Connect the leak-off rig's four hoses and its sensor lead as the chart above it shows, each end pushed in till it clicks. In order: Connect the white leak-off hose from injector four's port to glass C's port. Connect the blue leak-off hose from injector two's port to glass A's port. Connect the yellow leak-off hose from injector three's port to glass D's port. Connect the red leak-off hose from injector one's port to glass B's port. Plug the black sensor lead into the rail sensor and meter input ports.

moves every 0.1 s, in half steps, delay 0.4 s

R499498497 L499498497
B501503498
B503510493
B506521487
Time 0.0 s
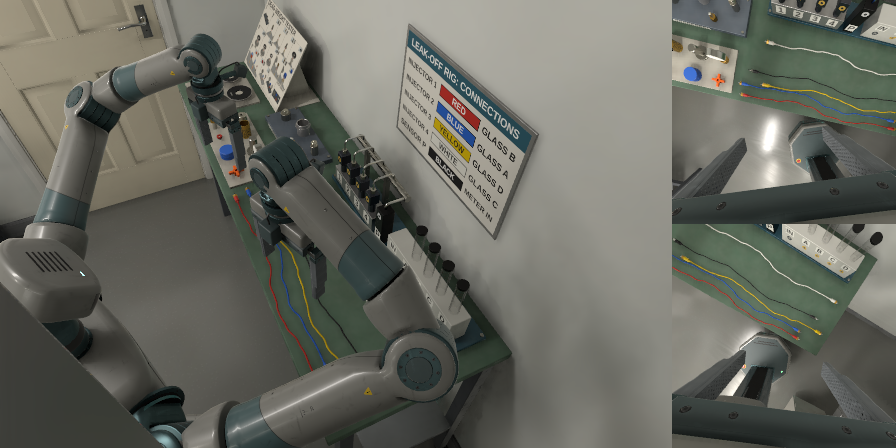C550 R478689375500600500572500430128e527661320 L429700473500600500572500430128e353671482

B510531481
B513540475
B515548469
B517555465
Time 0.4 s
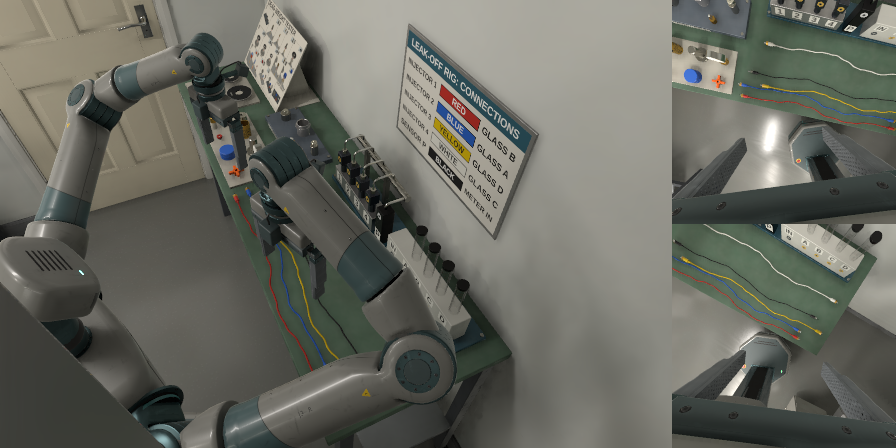C550 R478689375500600500571500430128e526661320 L429700474500600500571500430128e354671484

B520559462
B521562460
B521564458
B521564458
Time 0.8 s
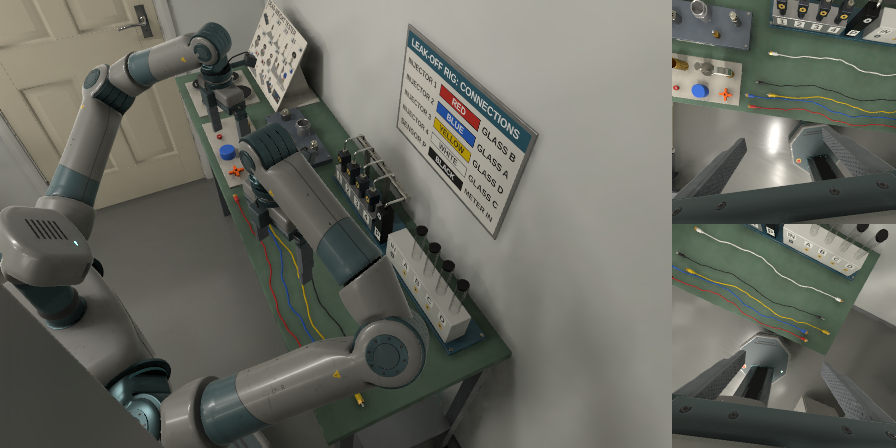C550 R472689385500600500565500424128e518661325 L432700487500600500565500424128e357671500

B520562460
B519558463
B517552466
B515546471
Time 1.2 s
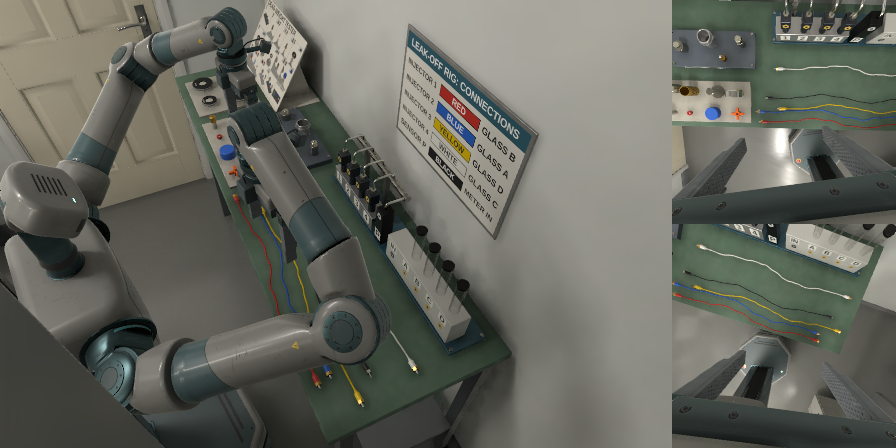C550 R467689397500600500556500417128e504661333 L438700503500600500557500418128e366671527

B512538476
B509528481
B505518488
hold
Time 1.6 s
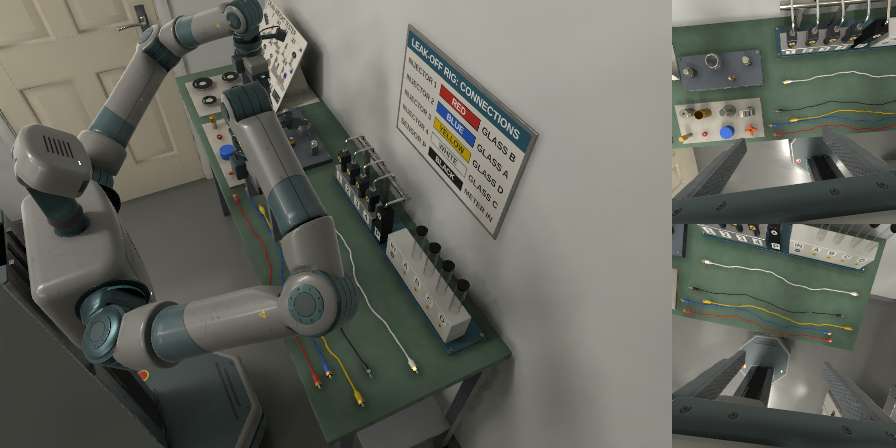C550 R462688411500600500547500412128e492661343 L445700520500600500547500412128e376671551

hold
hold
hold
hold
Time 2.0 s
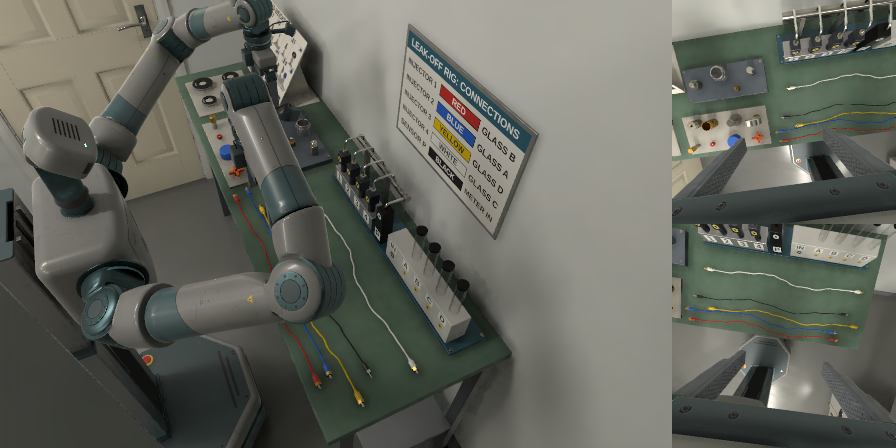C550 R461689418500600499542500409128e486661348 L450700528500600500542500409128e383671562

hold
hold
hold
hold
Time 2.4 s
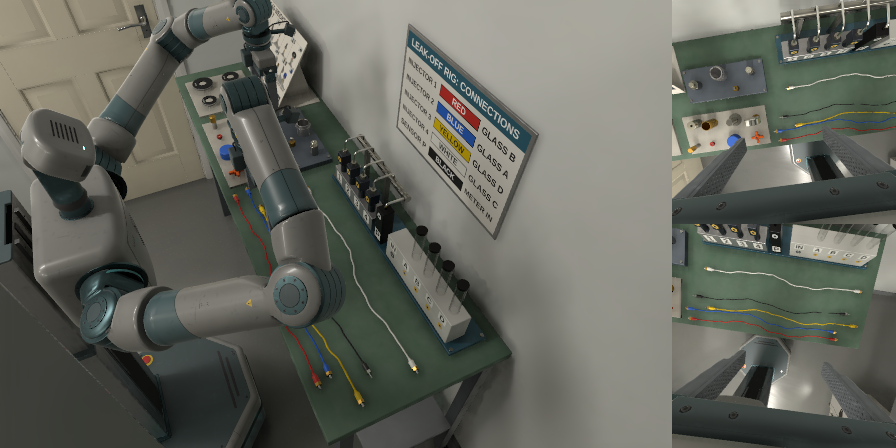C550 R460688417500600500541500409128e486661348 L450700526500600500542500409128e383671563

R519520486500508500488e496502473 L503512497500492500488e498496499
R542542476499518497477e489500442 L510530497503482499477e494490498
R567566462499530497500e479498412 L519554495503470499500e491482496
R581580453500540496488e472496403 L525568491505460498488e493480495
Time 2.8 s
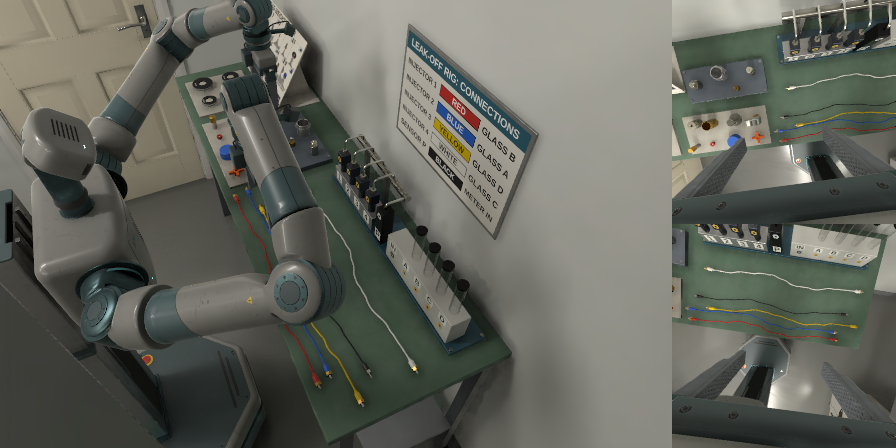C550 R460689418500600500542500409128e486661348 L450700527500600500542500409128e383671563

R592590448500546496500e470498402 L530580490505454498500e502492494
R595596445500548494488e481518417 L532586491505452498488e514508497
R596598448500550494500e494538433 L533590494503452497500e522522498
R596598448498550493488e505554444 L532592495503452497488e526528500
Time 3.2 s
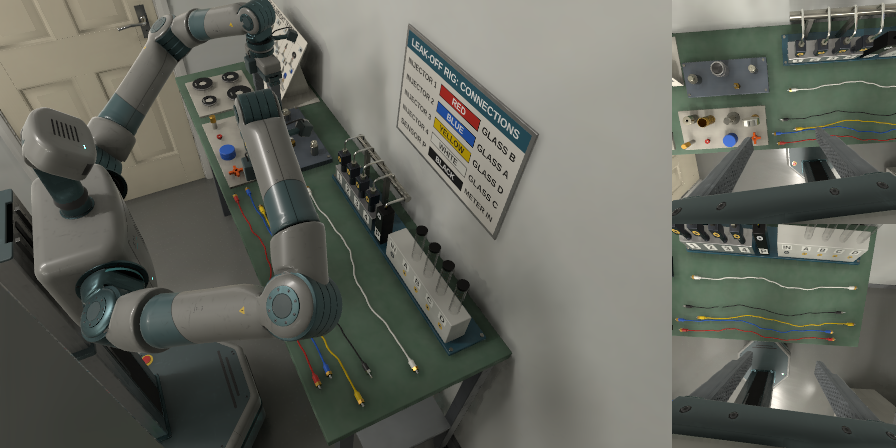C550 R468696414501600499531499405093e484661341 L452706527500600501551501414093e382669562

R596600448498550495500e508560454 L531592493503452497500
R594600447498550495489e508560458 L529592492505452498489
R594600447498550493500 L527590491505452498500
R595598445498548493488 L527590491505452498488
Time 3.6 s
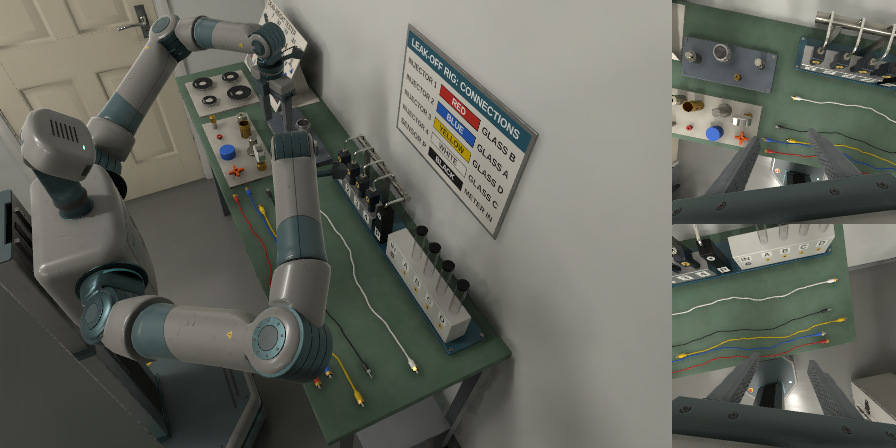C550 R483712406503600498504498400069e481662326 L457720525500600504573503431069e383669562

R597598446498548493500 L529590492504452495500
R599598447498550493488 L531592493504452495488
R598598448498550493500 L531590493503450497500
R596598448498550493495e508546490 L530592495505450498495
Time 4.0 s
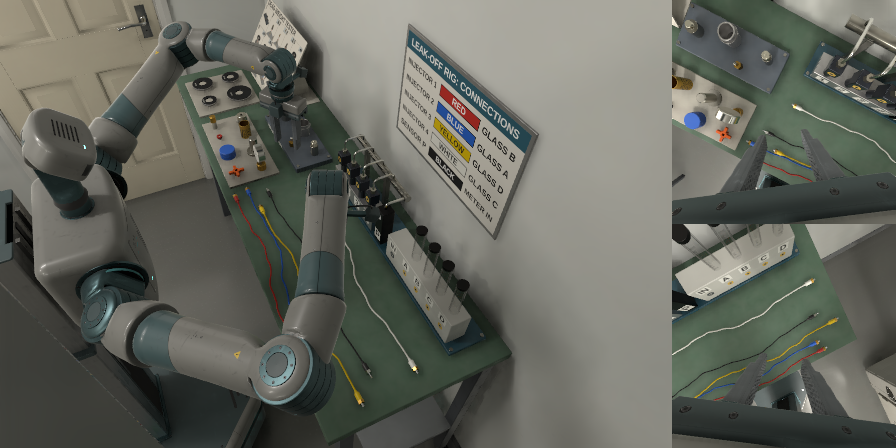C550 R497726399504600496479497402058e482672318 L462734525500600506587503451058e388674561

R595598450498548493500e510542497 L530590495505452498500
R594598447498550493500 L527590496505452498500
R596598448498550493500 L526586495506452496500e542534480
R595598451498550493500 L523582496506452496500
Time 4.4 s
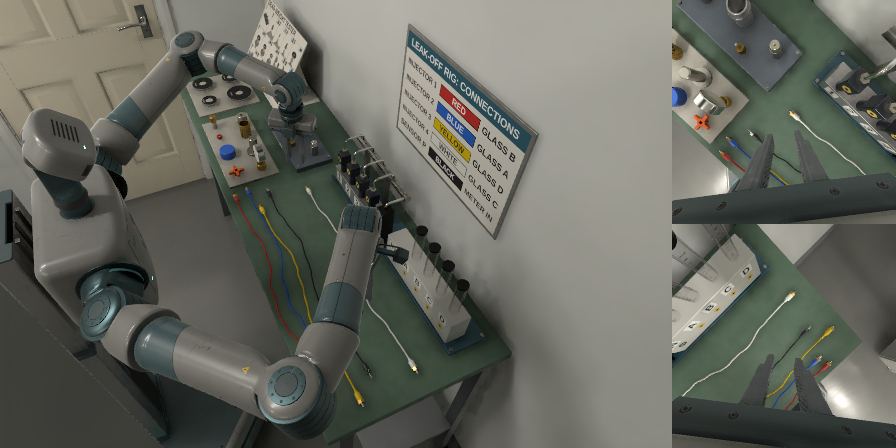C550 R514743390505600494453497412034e483682314 L467749523499600509597503477034e394680560

R586594457498550493500 L520572497504452495500
R575586463498548493500 L516562502503452497500
R555572475498542495500 L511548504503458497500
R537554487498532495500 L507536505503468497500
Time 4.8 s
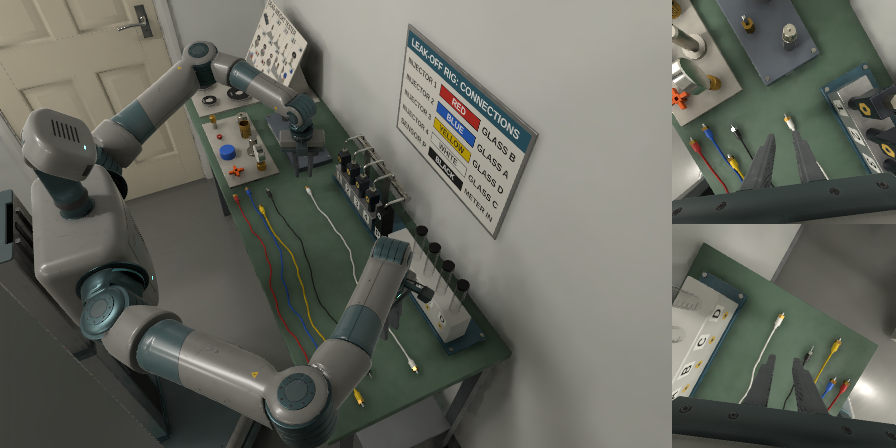C550 R529759382505599491430497428029e484689313 L472764523497599511600503505029e401686557

R519532495500520496500 L501522503503480499500
L499508502
hold
hold
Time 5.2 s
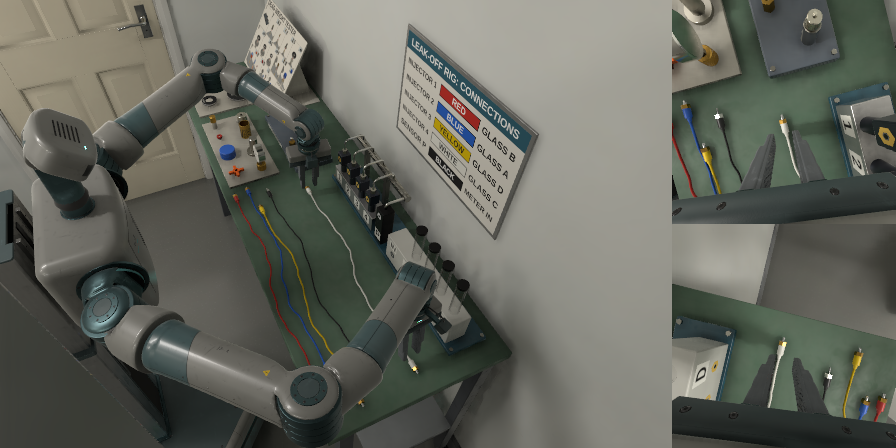C550 R544776374505599488412499452029e487696316 L476776523495599513594501534029e406691555

hold
hold
hold
R497496503
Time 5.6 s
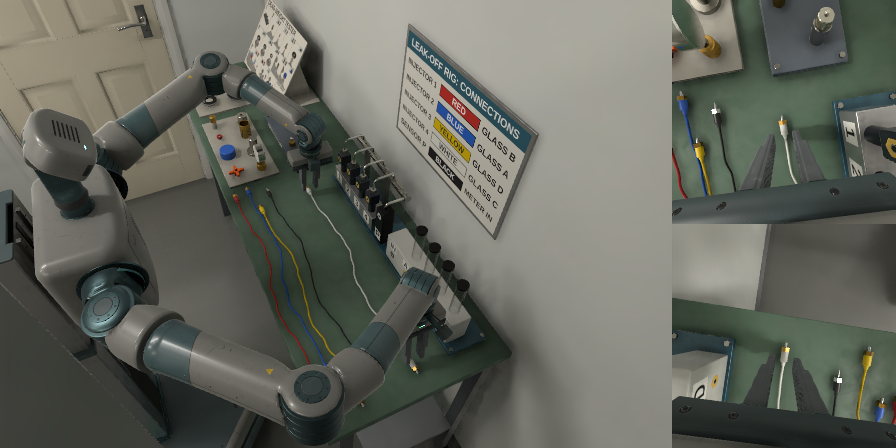C550 R545779374506599488409500458029e488698317 L476778523494599513592500539029e407692554

R494496504 L495498502
hold
hold
R497496501
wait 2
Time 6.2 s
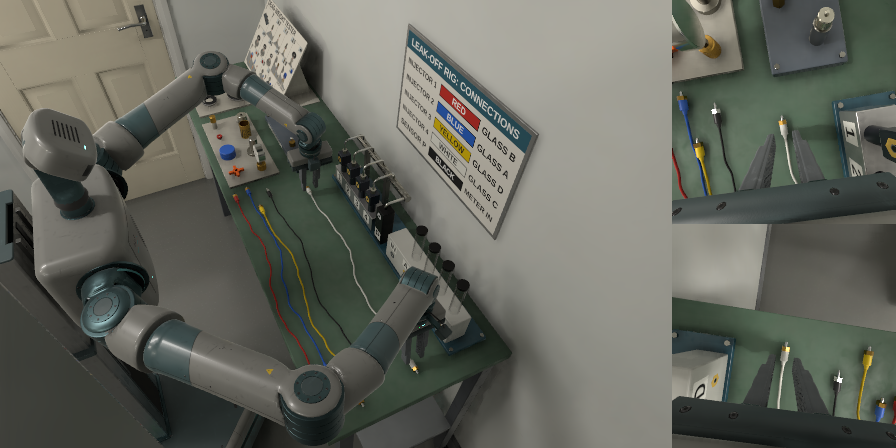C550 R545779374506599488409500458029e488698317 L476778523494599513592500539029e407692554

R498510499498500499497 L497512503498498499497
R497524497498500499493 L498528506498498499493
R498536495498498499500 L497540507499496497500
R500538496 L497542507
R500532496e505512509 L498536506
R497524497e505510509 L497526503
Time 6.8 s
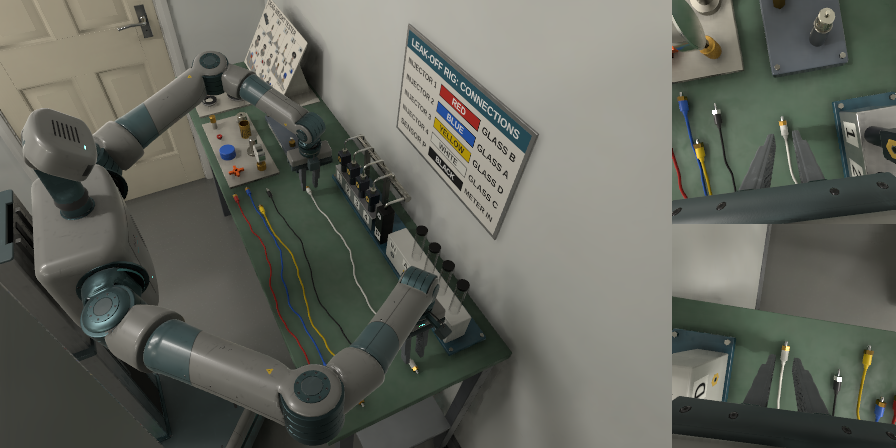C550 R545779374506599488409500458026e488698317 L476778523494599513592500539026e407692555

R496514499e506504511 L497516503500500500500
hold
hold
R498498499500500500497 L497498501500500500497
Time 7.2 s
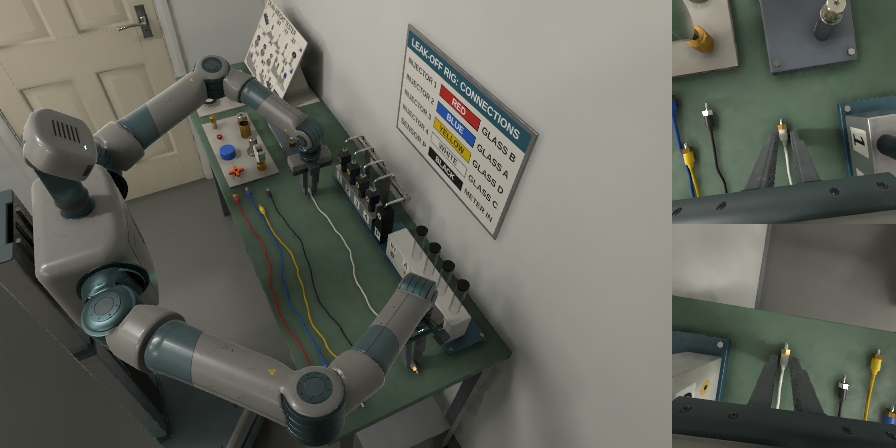C550 R545785374506599487410500457022e488700317 L476785524495599512591500541022e407696555

hold
R498498499500500500481 L497498501500500500481
hold
hold
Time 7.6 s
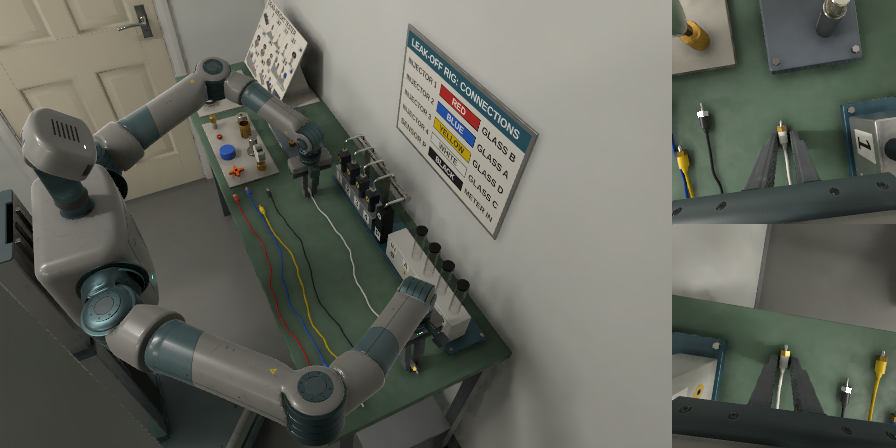C550 R545787373506599487410500457022e488701318 L476787525495599512591500541022e407697555

hold
R497496501 L498496499
R497492503500498500500 L500488496
R496486505500496500500 L501476492500504500500
R495478507500486500500 L506464485500514500500
R496472509500476500500 L511454477500526500500
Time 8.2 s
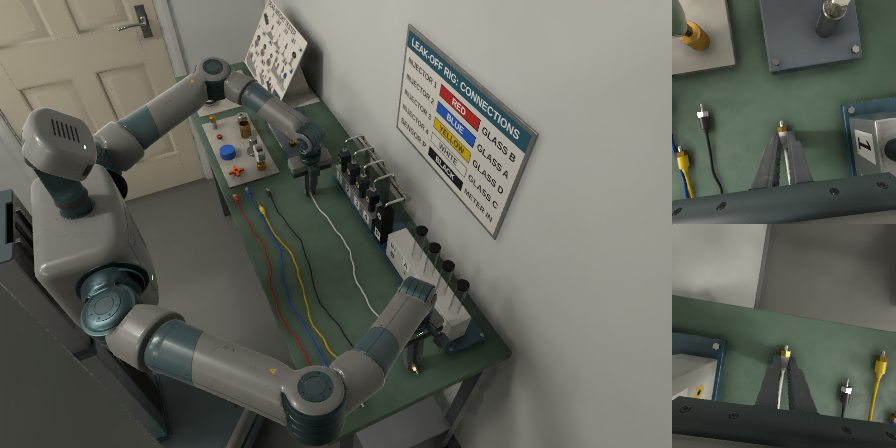C550 R545787373506599487410500457012e488701318 L476787525495599512591500541012e407697555

R497468514500464500500 L520450467500536500500
R496466520500458500500 L526448456500542500500
R493466528500454500500 L530450452500546500500e530474469
R492466536501452503500 L533452451498548499500e530478469
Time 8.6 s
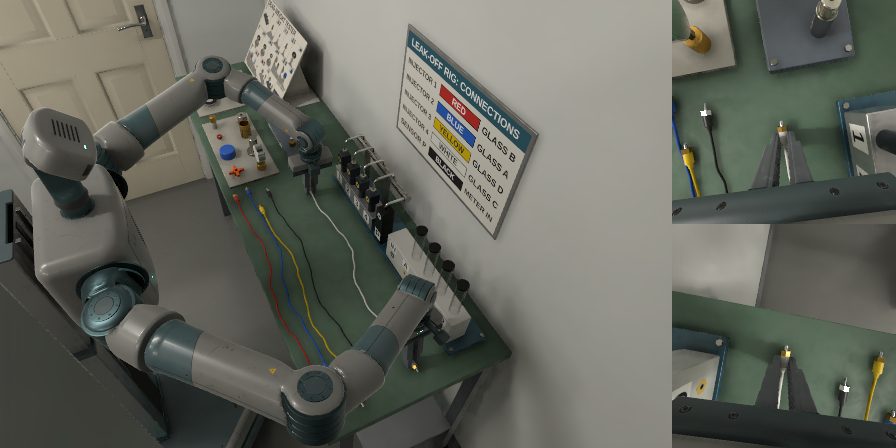C550 R545785374506599487412500453012e488700318 L477783523495599513593500537012e407696555

R493470540501452503500 L534456447498548499500e534478464
R493474545501452503500 L534458447498548499500
R493478549500454500500 L535462445498548499500
R493482551500454500500 L537464446500548500500
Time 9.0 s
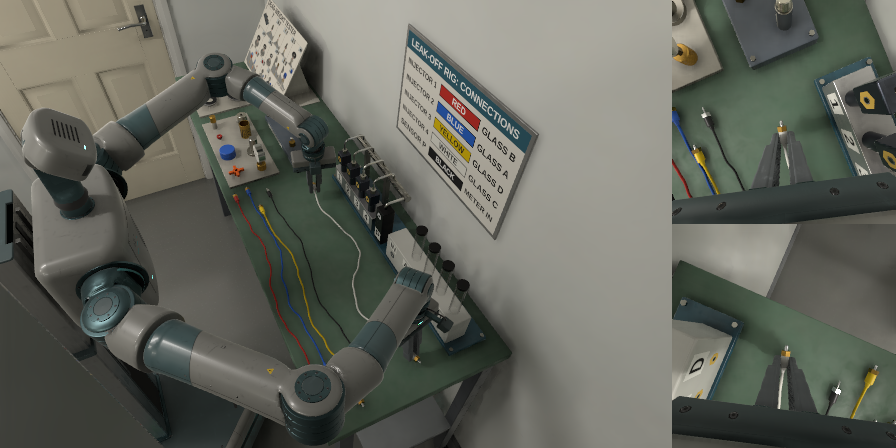C550 R545780377509599489425500434012e488698317 L481775516498599514599500514012e411692551

R493486551500452500500 L537466444500548500500
R493488549500452500500 L539466445500548500500
R493492549502452501500 L540466443498548499500
R495494550502452501500e513498533 L540468443498548499500
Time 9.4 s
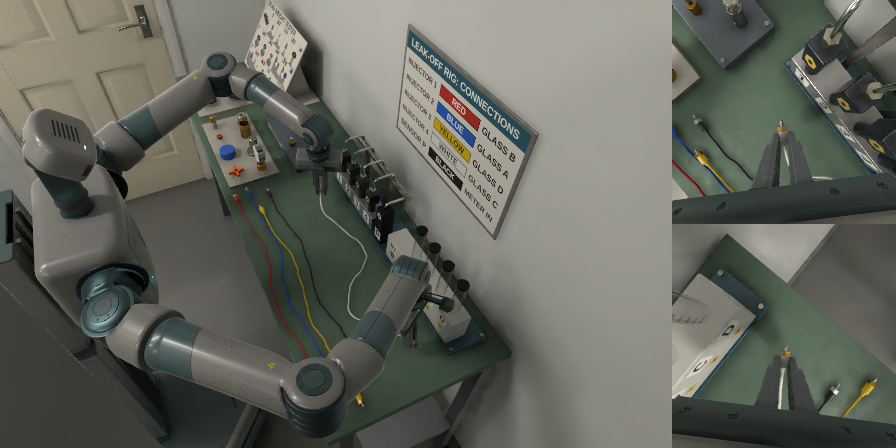C550 R544777383510599492443499418012e489697320 L487769509501599513600500490012e415688546

R499498545502452501500e512500530 L538468442498548499500
R505500541500454500500e511498532 L538470442500548500500
R509500536500454500500e512506530 L539472445501548498500
R514500529500454500500e510508528 L541476450499548497500
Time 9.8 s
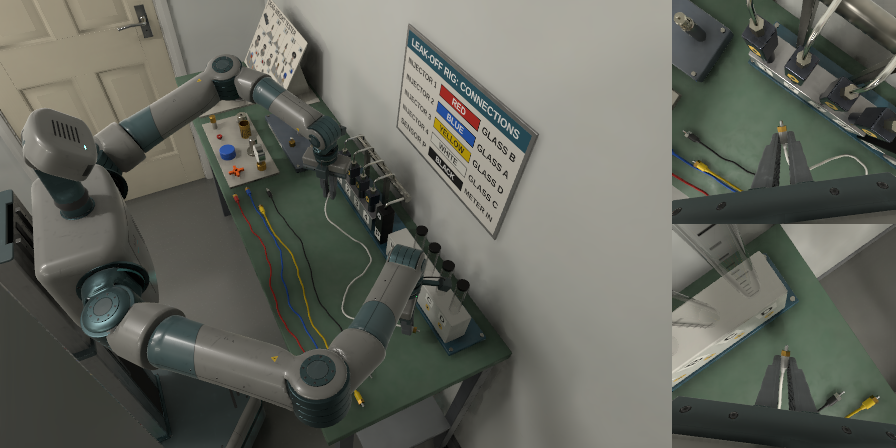C550 R544775392512599496471499404012e490696323 L494764498505599512592500460012e421686540

R516500524500452500500 L544480459499548497500
R515502521500452500500 L542486469498548499500
R515502517500452500500 L539490483500548500500
R512500513500454500500 L535494492500548500500
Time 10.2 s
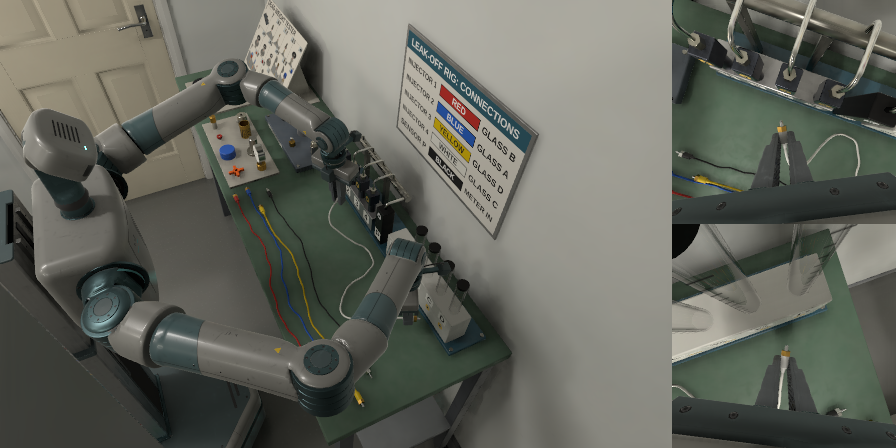C550 R545775399512599499497499400012e492696328 L501759489507599510578500437012e426685532

R511500511500460500500 L528498500500540500500
R508498507500468500500 L522500504498532499500
R504498506 L514500503499520497500
R501498503
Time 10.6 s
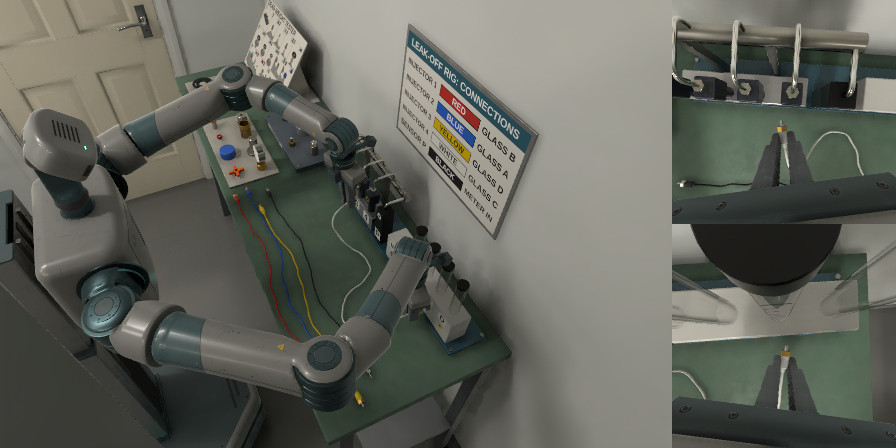C550 R548776402511599502524499403012e493697330 L509757484510599507557500418012e430686527

L499498502
R497498501500498500500
hold
hold
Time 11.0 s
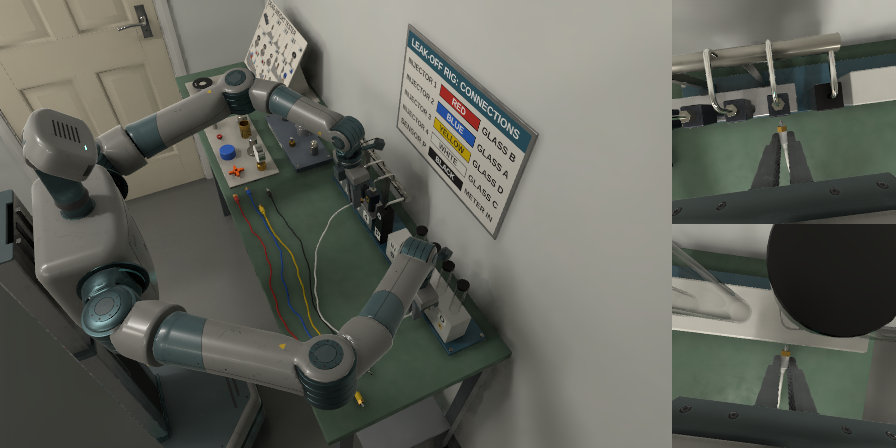C550 R550776403510599504540500408012e493698331 L513757484511599504542499409012e432688525

hold
hold
hold
R499496502 L499500502501500503500
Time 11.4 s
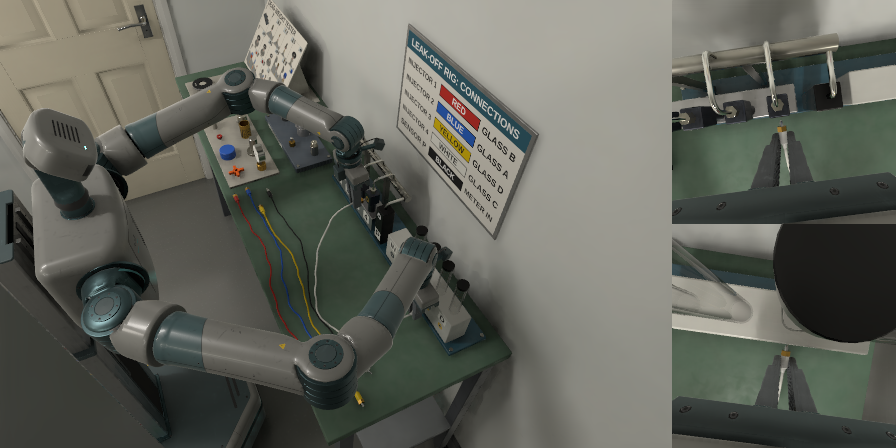C550 R550777403510599504541500409012e493698331 L513757484511599504542499409012e432688525

R503496503 L503502503
R509498506 L509502506501500503500
R512498507 L512502509
R514498508 L513500510
R514496508 L514498508
R518496509501500498500 L516498508
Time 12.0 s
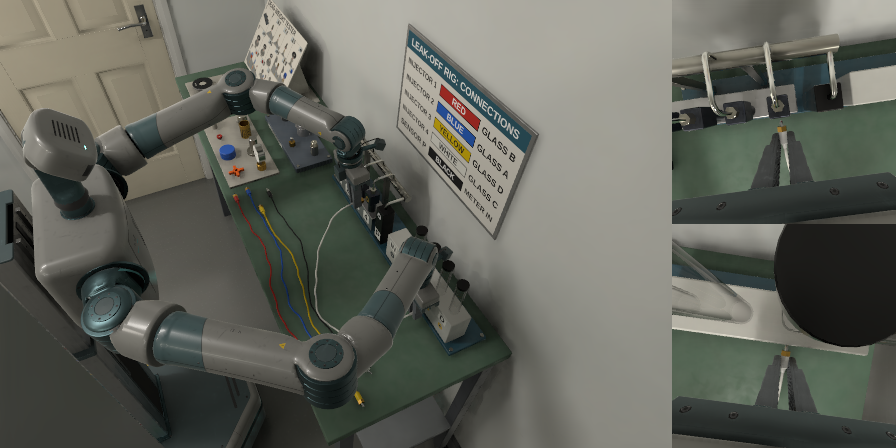C550 R550776404510599504541500409012e493698332 L513757484510599505542500409012e432688524

R520496510 L520498510
R522496511 L521498513
R523498511 L521498513
hold
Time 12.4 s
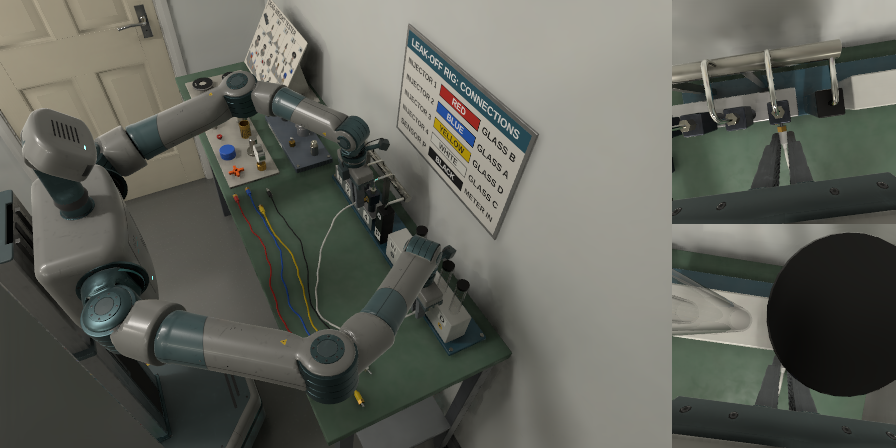C550 R552777404509599504541500409012e494699334 L515758485509599505542500409012e434689523

hold
L516498508
hold
hold
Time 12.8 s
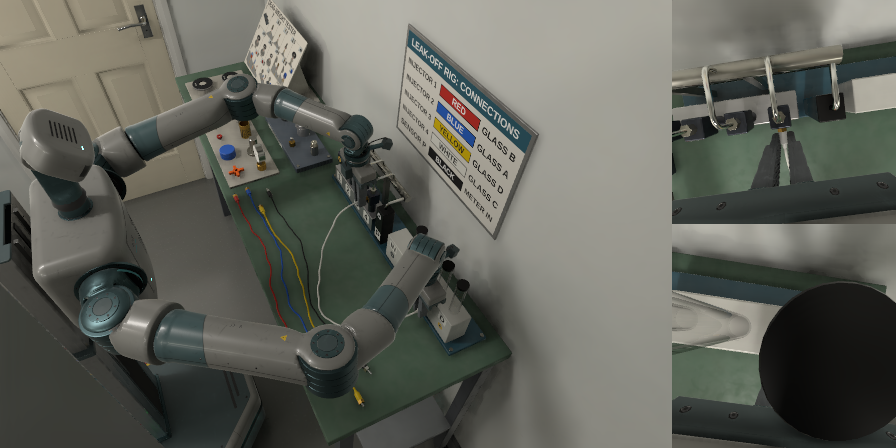C550 R553777405508600504541500409012e495699337 L516758486508600504542501409012e435690520

R509498504 L509500506
R502498501502500494517 L501500503502500494517
R500498500
L497500501
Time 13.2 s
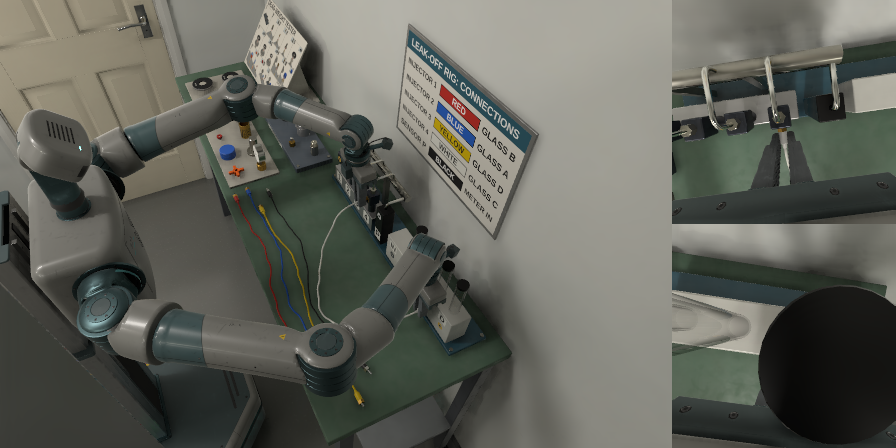C550 R553776405508600504541500409012e495700338 L516758486508600504542501409012e435690520

hold
R488488497 L486488497
R486482499 L481478494
R483476495500504500500 L471468493498496499500
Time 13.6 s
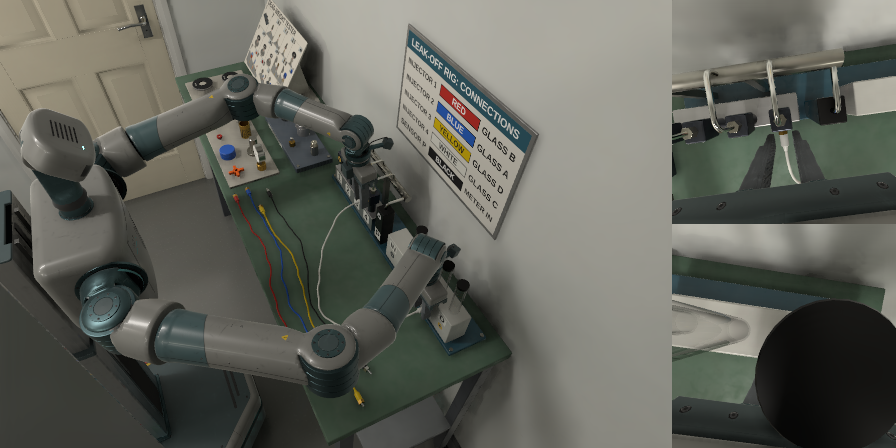C550 R555777406510599504542500409029e495700337 L518758487509599505542501409029e435690521

R472468489500514500500 L448456495500486500500
R458464481500526500500e488474471 L425450498500474500500
R443464471500536500500 L405460512500464500500e456458551
R430470466500544500500 L393480524500456500500
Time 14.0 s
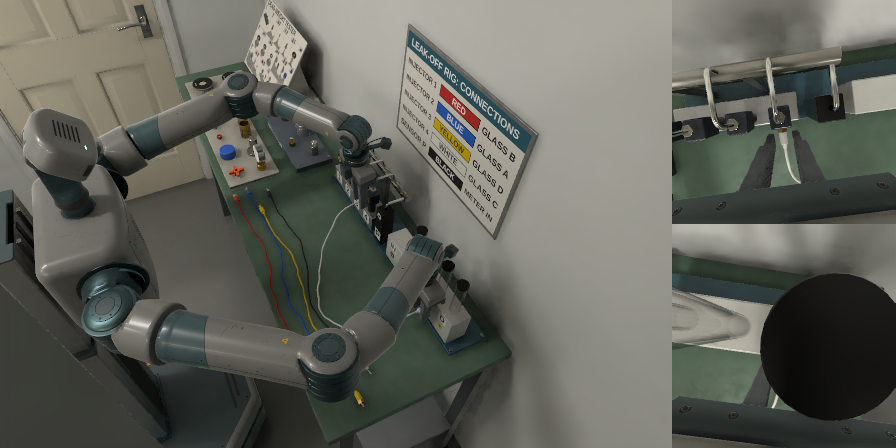C550 R553776405511599505542500409029e494699335 L516757486510599506542501409029e434689522

R425480462500548500500 L389502540500452500500
R422490463500548500500 L391516547499450502500
R423496461500548500500 L393524552499450502500
R421498460499548502500 L393526552501450503500
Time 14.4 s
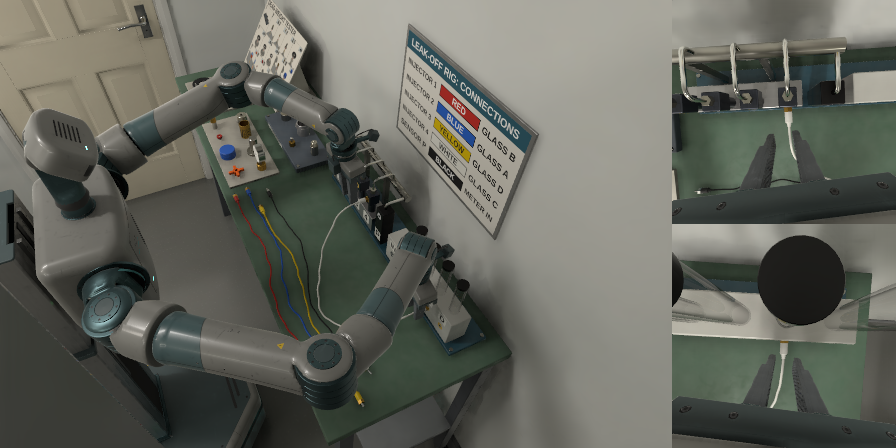C550 R548771402512599503531500405029e492695329 L507750485510599507552501414029e428683528

R422498458499548502500 L392526550501450503500
R421500460500548500500 L392526550501452503500
R421502460500548500500 L394528550499452502500
R420502462500548500500e482498465 L394530550500452500500e436506552
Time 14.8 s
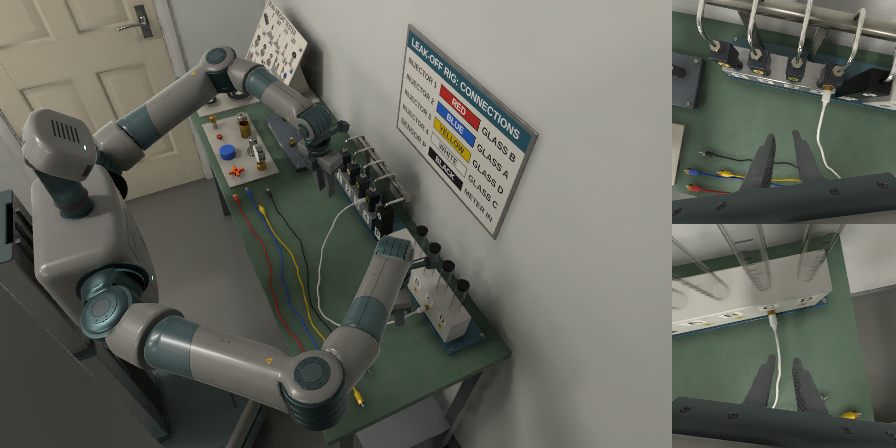C550 R536769396513599500504500400029e488693320 L489752492508599509573500432029e418680540

R422504463499548502500 L395532549500450500500e434506551
R422506463499548502500 L395532549502450501500
R423508461499548502500 L397534547501450503500
R423510461500548500500 L397534547501452503500
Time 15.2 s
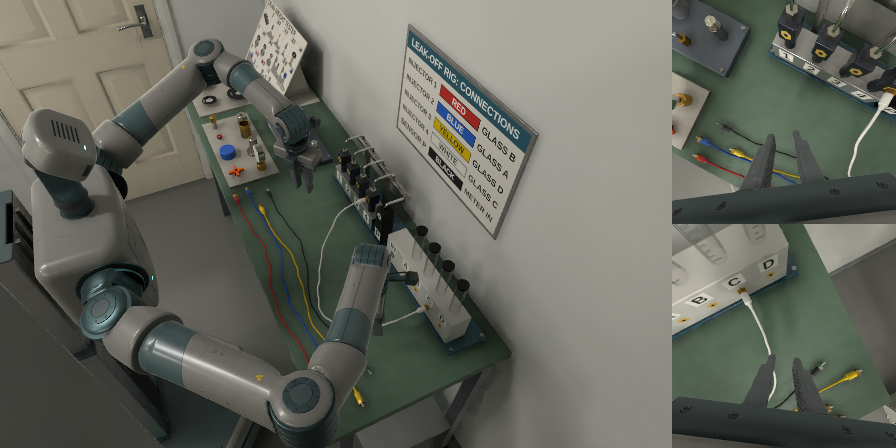C550 R523769389513599497477500403029e485693312 L472756500505599512589501454029e407680551

R423512461500548500500 L398536546500452500500
R425514462498550499500 L398538546500452500500
R430514466498550499500 L399540544500450500500e424522541
R437516469500548500500 L405540544502450501500
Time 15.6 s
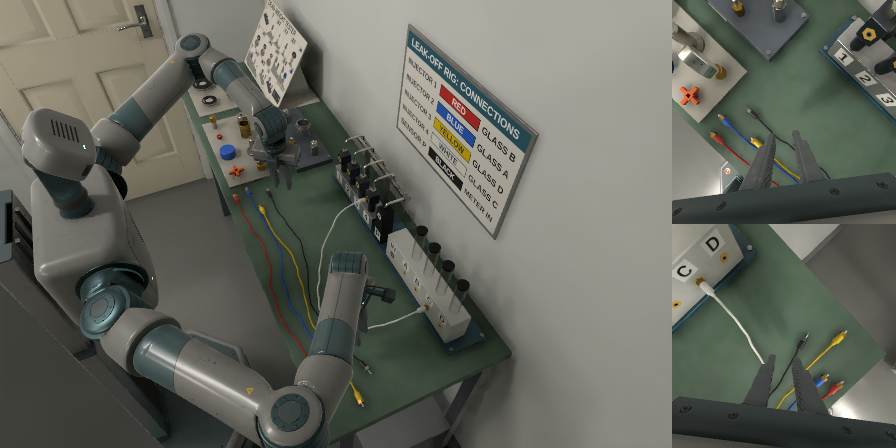C550 R511770383511599494451500413029e481693306 L456762508502599513598501481029e396681560

R448520473499548502500e490506483 L416540538502452501500
R460522476499546502500 L432538531502454501500
R474522483500540500500 L452538524500460500500
R483520489500532500500 L469534518499468502500
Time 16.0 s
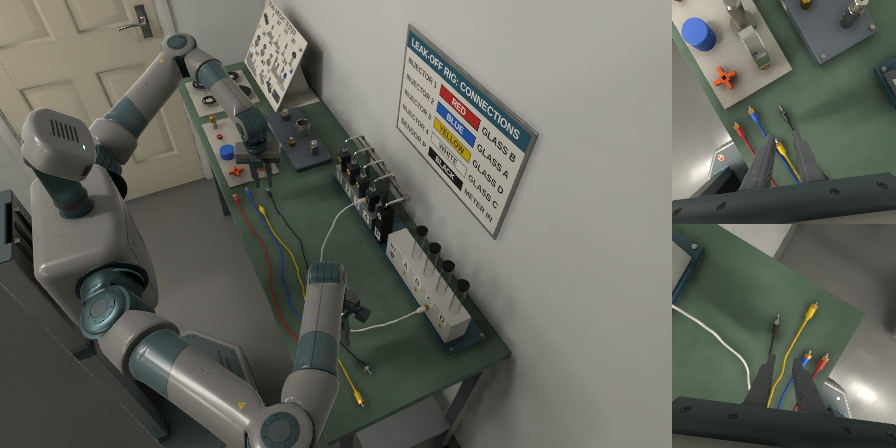C550 R499773377510599491429500430029e477695300 L439768515499599513600500509029e383685567

R491514494500520500500 L483524510499480502500
hold
L496502500
hold
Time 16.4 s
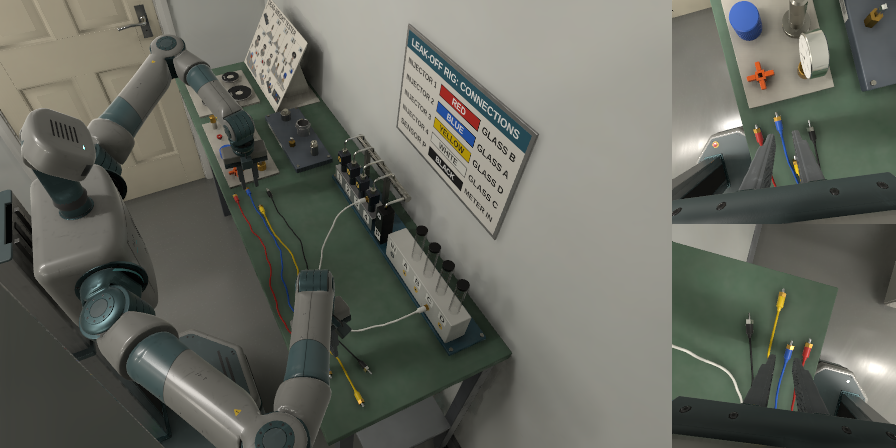C550 R492776373507599488413500451029e476697297 L427775521495599513594500535029e373689572

hold
hold
hold
R498500499 L499498497
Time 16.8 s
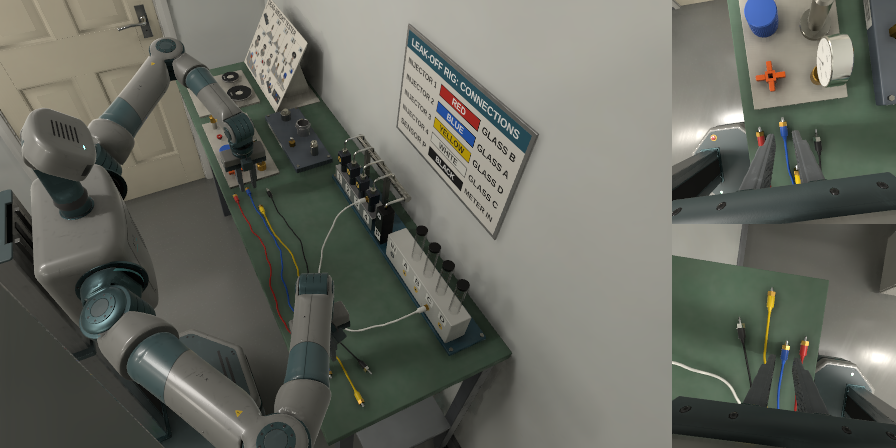C550 R491778372506599488409500458029e476698297 L426778522493599512591501543029e372691573

R499500497
hold
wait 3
R498512499500500500497 L497514501501500498497
R499526497500502500490 L497530503501502498490
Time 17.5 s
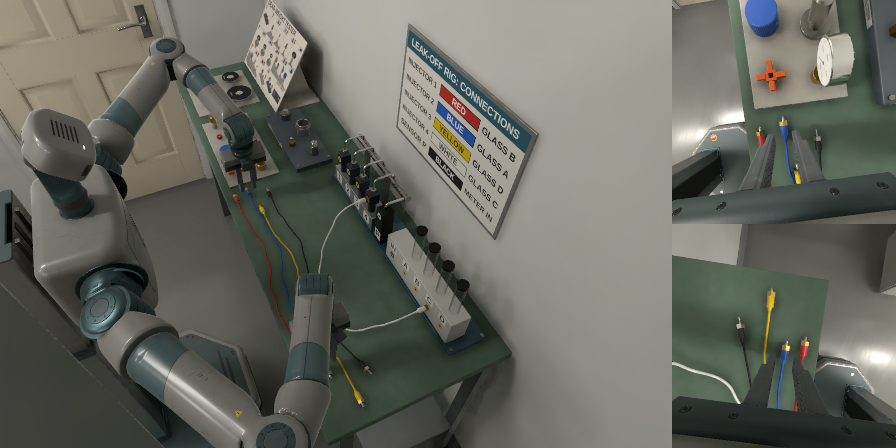C550 R491779372506599488409500458029e476698297 L426778522493599512590501543029e372691573

R500538496500502500495 L496542505501502498496
R500538496 L498542506501504498500
R500534496 L498536506
R498524495 L497526503
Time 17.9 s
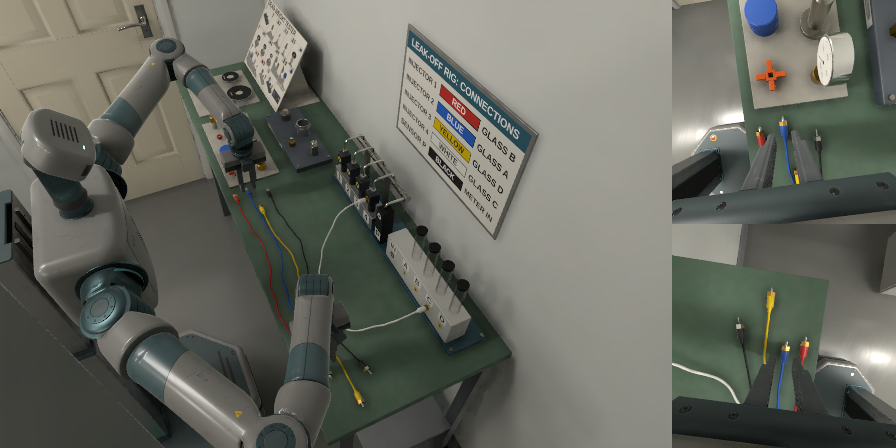C550 R491780372506599488409500458019e476698297 L426779522494599513591501543019e372691573

R499516497 L497516503
R498506499
hold
R497498501500500500497 L498498499500500500497
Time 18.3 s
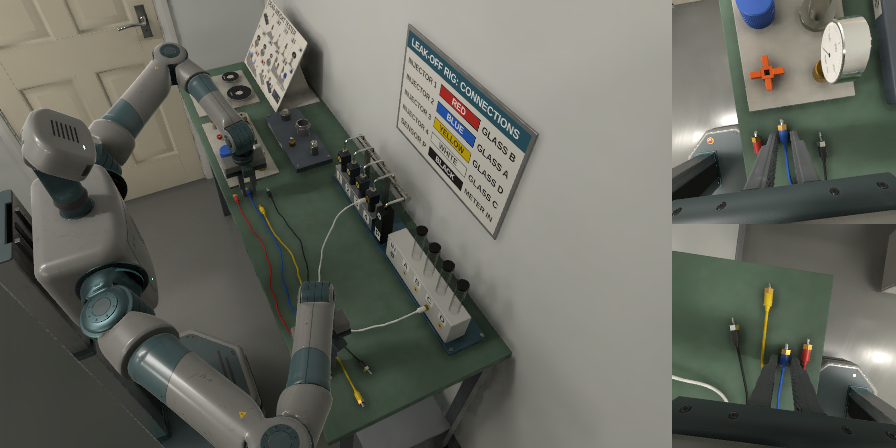C550 R492786371505599488409500459023e476701297 L425785523494599513591500541022e372695573

L498498499500500500507
R498498499500500500479 L498498499500500500490
L498498499500500500481
hold
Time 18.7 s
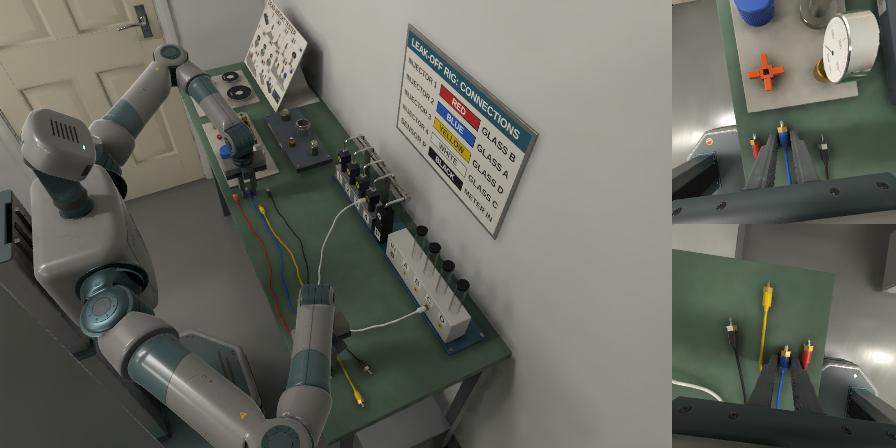C550 R492787371506599488409500459023e476702297 L425787523494599513591500541022e372697573

hold
R497496501 L500496500
R498486506500498500500 L503486497e505486498
R501474513500496500500 L509474493500504500500
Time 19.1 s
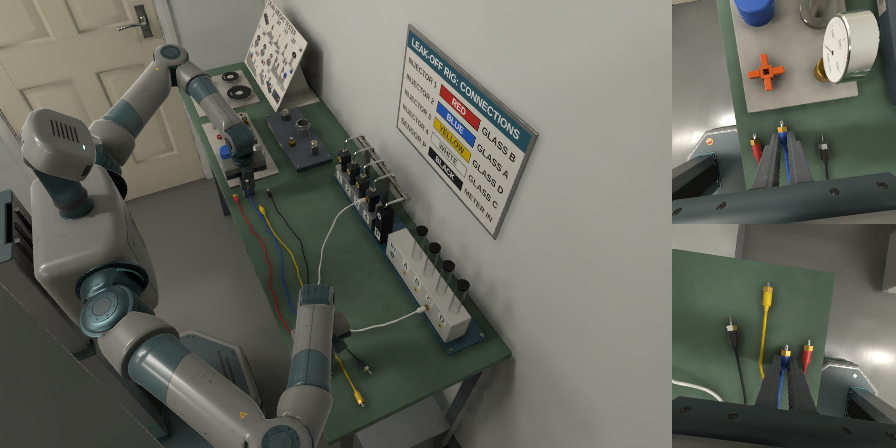C550 R492787371505599488409500459012e476702297 L425787523494599513591500541012e372697573

R509464527500486500500 L522458489500514500500
R519458540500474500500e523470535 L537448487500526500500
R528460554500464500500 L553444485500536500500
R537464564500456500500 L566448485500542500500
R544472569500454500500 L575452485500546500500
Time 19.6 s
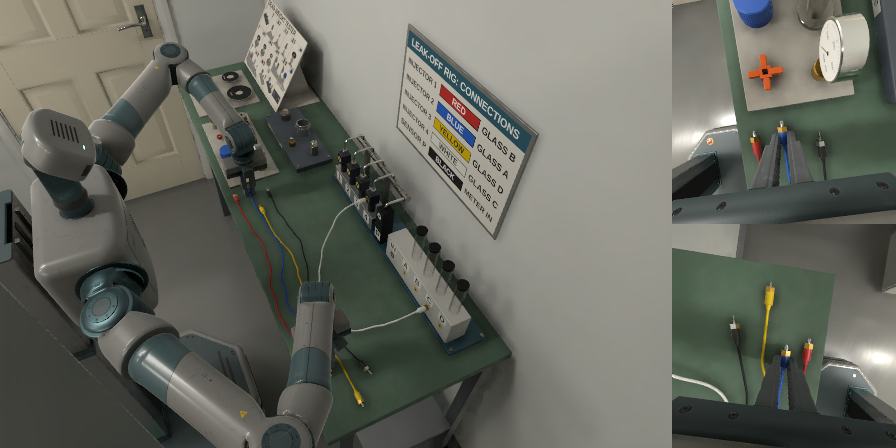C550 R492785372506599488409500458012e476701297 L426785523494599513592500540012e373695573

R549478571500452500500 L579456486498548499500
R551484572500452500500 L581460485498548499500
R550488574500452500500 L581462485498548499500e550478471
R549488573502452501500 L583464486500548500500
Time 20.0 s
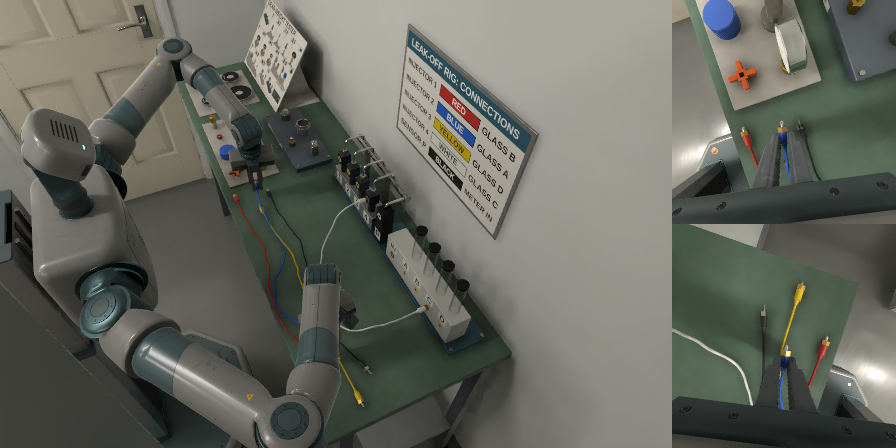C550 R497779381508599489420499440012e480697304 L435776520497599514598500521012e378690570

R549490571503452499500e527492562 L583464486501548498500
R550490569503452499500e524490559 L585466486501548498500
R551492572501452498500 L586468485498548499500
R551494572500452500500 L586472485498548499500
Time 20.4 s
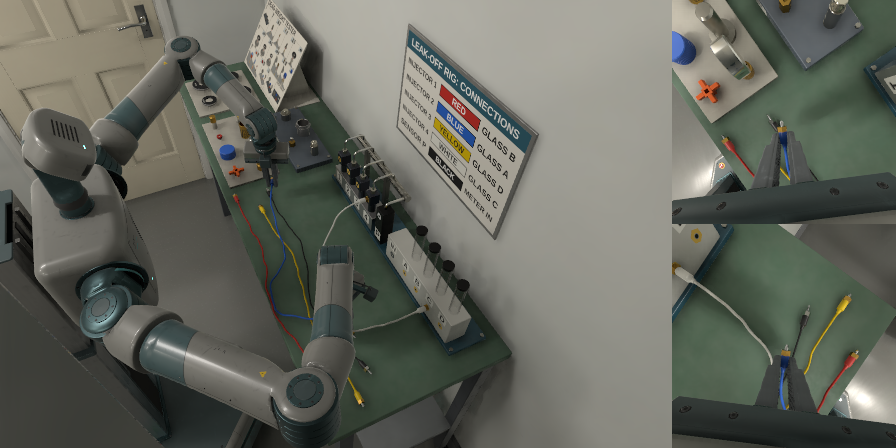C550 R504777391509599490436499423012e486694314 L447771518500599513600501497012e386687566

R553496573500450500500 L588472485498548499500
R553496573502450501500 L589472488501548498500
R550496574503452499500 L588472485501548498500
R549498571503452499500 L588474485501548498500
